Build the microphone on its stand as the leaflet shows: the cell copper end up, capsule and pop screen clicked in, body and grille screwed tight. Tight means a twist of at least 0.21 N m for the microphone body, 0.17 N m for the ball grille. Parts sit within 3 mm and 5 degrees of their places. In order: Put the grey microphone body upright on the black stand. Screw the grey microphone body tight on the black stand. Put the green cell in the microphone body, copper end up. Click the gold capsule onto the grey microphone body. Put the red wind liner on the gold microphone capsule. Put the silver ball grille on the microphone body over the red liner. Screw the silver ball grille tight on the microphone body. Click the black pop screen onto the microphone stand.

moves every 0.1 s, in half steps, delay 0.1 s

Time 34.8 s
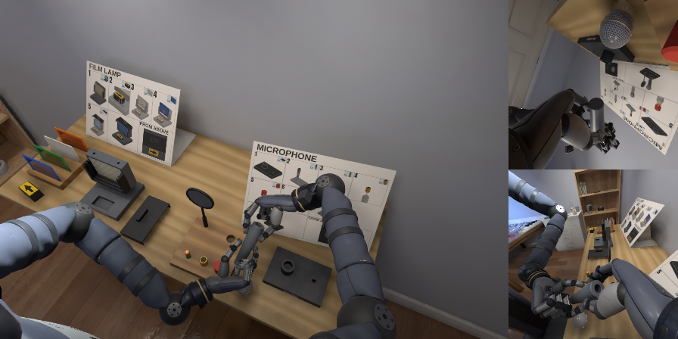C552 R502689345456571445422499562025t514526624i525566626m505567625r490542556l478542551e548647280 L497697338539469587411463526023t517479624i518427626m506455563r490458557l478459551e396668340

Lt499511500i498488499m500501508r500502506l501502506
Li498495499m500500506r500501504l501501503
Lm500500505r500500504
Lr500500502l500500502
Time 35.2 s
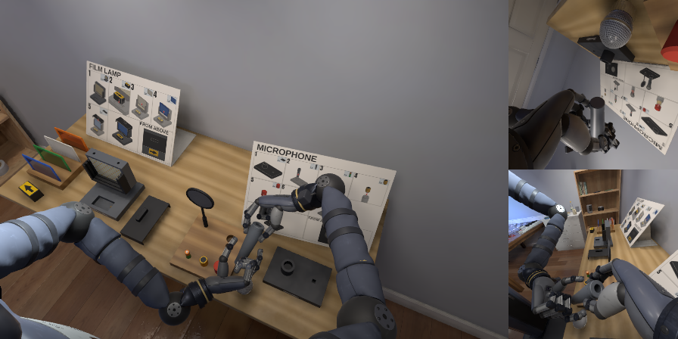C552 R502689345456571445422499562025t514526624i525566626m505567625r490543556l478542551e548647280 L497697338539469587411463527039t515490624i515416625m506457572r490459563l479460556e396668340

Lr500500502
Lr500500502
Ll500500502
Lr500501501
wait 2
L490508478
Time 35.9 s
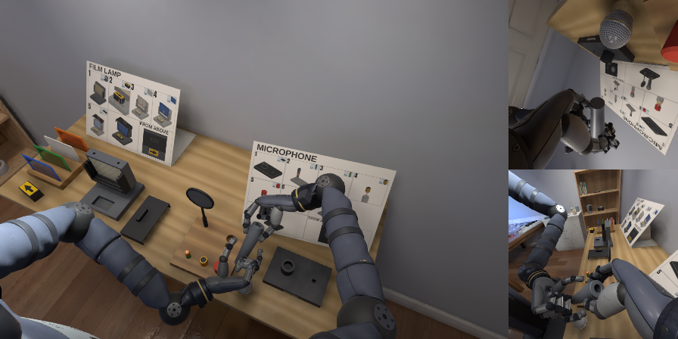C552 R502689345456571445422499562025t514526624i525566626m505567625r490543556l478542551e548647280 L497697338539469587411463527039t516490624i515416625m506457574r490460566l478460559e396668340

L480516455
L473520441
L472520439e497524473
L476516449e500520478
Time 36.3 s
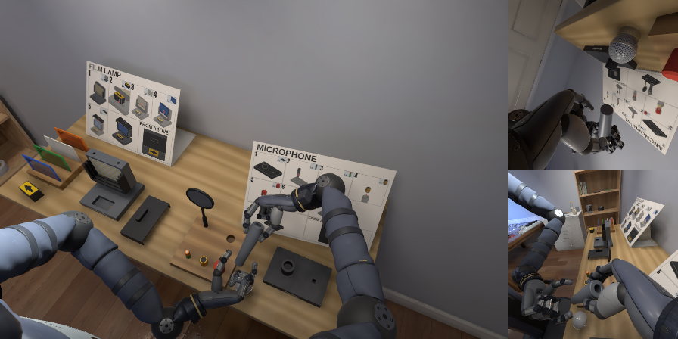C552 R502689345456571445422499562025t514526624i525566626m505567625r490543556l478542551e548647280 L492701326539469587411463527039t516490624i515416625m506457574r490460566l478460559e395673334

L483512463
L492508481
hold
Rt505532488i496479493m501485494 L499500498
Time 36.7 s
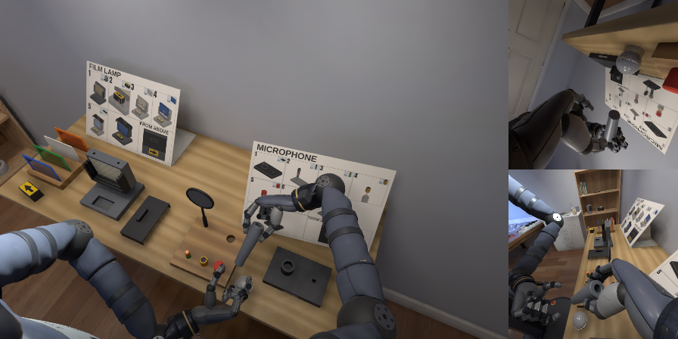C552 R502689345456571445422499562025t514526624i525566626m505567625r490543556l478542551e548647280 L490703322539469587411463527039t516490624i515416625m506457574r490460566l478460559e395675332

hold
hold
hold
R516508495513488491500e508488497 L501474504499500503500
